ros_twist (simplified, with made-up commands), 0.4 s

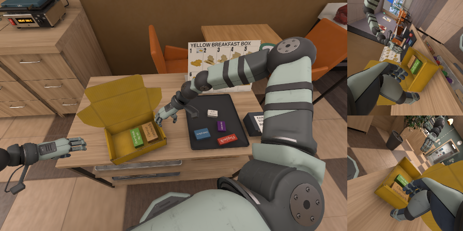R 448 -151 867, 0 0 -100, 18 98 0, 53, tips 12 7 104, 17 72 105, 3 72 105, -11 72 102. L 450 220 913, 26 -17 -95, 0 99 -17, 48, tips 13 -9 105, 18 -69 105, 3 -70 105, -10 -70 102. Base. Head -25 55. Camera 120 -30 1429, 52 -24 -82, -42 -91 0

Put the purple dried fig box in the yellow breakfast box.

right_twist: {linear: {x: -0.067, y: -0.224, z: -0.027}, angular: {x: 0.00, y: -0.01, z: -0.24}}
right_gripper: {position: 0.053}
right_thumb: {thumb_x: 0.000, thumb_y: 0.000, thumb_z: 0.000}
right_index: {index_x: 0.000, index_y: 0.000, index_z: 0.000}
right_middle: {middle_x: 0.000, middle_y: 0.000, middle_z: 0.000}
right_ring: {ring_x: 0.000, ring_y: 0.000, ring_z: 0.000}
left_twist: {linear: {x: 0.000, y: -0.001, z: 0.000}, angular: {x: 0.00, y: 0.00, z: 0.00}}
left_gripper: {position: 0.048}
left_thumb: {thumb_x: 0.000, thumb_y: 0.000, thumb_z: 0.000}
left_index: {index_x: 0.000, index_y: 0.000, index_z: 0.000}
left_middle: {middle_x: 0.000, middle_y: 0.000, middle_z: 0.000}
left_ring: {ring_x: 0.000, ring_y: 0.000, ring_z: 0.000}
cmd_vel: {linear: {x: 0.000, y: 0.000}, angular: {z: 0.000}}
head: {pan: 0.00, tilt: 0.00}
